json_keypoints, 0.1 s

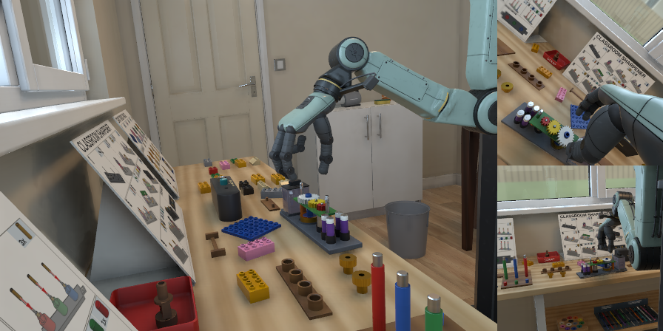R 491 -136 129, 0 0 -100, 99 -16 0, 58, tips 19 17 149, 31 94 150, 8 95 150, -14 48 79. Base. Camera 955 542 325, -42 -88 -21, -89 45 -9
{"arm": {"points": [490.7, -135.9, 248.6, 452.5, -129.7, 128.5, 529.7, -142.5, 128.8], "thumb": [19.3, 17.3, 148.7], "index": [30.8, 94.3, 149.8], "middle": [7.9, 95.0, 149.6], "ring": [-13.5, 48.5, 79.3]}, "base": [0.0, 0.0, 0.000]}

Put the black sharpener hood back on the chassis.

{"arm": {"points": [494.6, -144.1, 249.5, 454.2, -137.1, 129.4, 535.8, -151.4, 129.7], "thumb": [19.3, 14.3, 148.7], "index": [30.8, 98.3, 149.8], "middle": [7.9, 98.0, 149.6], "ring": [-13.5, 48.4, 78.9]}}
